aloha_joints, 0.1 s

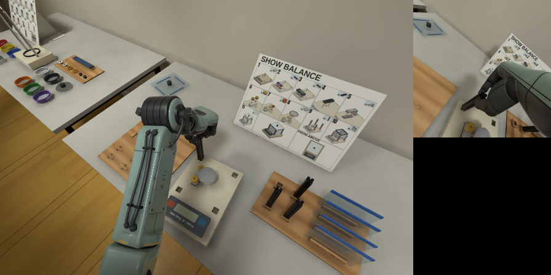R joints -44 18 95 -15 -79 23, 546 400 152, 0 0 -100, 95 32 0, 0, tips 19 42 148, 22 70 149, 8 54 76, -14 51 67. Torso joints 692. Base. Camera 347 68 661, 34 50 -79, 80 -60 -3
[-0.763, 0.319, 1.649, -0.257, -1.372, 0.408, 0.00, 0.019, 0.042, 0.148, 0.022, 0.070, 0.149, 0.008, 0.054, 0.076, -0.014, 0.051, 0.067, 0.692, 0.000, 0.000, 0.000]

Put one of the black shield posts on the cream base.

[-0.763, 0.318, 1.644, -0.258, -1.367, 0.409, 0.00, 0.021, 0.049, 0.145, 0.023, 0.064, 0.147, 0.008, 0.054, 0.076, -0.014, 0.051, 0.067, 0.692, 0.000, 0.000, 0.000]
